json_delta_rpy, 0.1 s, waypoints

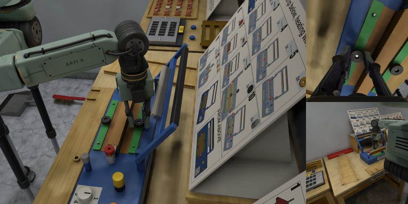R 646 -225 86, 0 1 -100, -94 -35 0, 25. Base. Camera 793 -822 660, -13 76 -64, 99 14 -4

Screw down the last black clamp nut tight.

{"arm": {"position": {"x": -1.1, "y": -1.0, "z": 0.0}, "rotation": {"roll": -0.1, "pitch": 0.3, "yaw": -0.5}, "grip": 0.13}, "base": {"forward": 0.4, "left": 0.5, "turn_left": 0.0}}
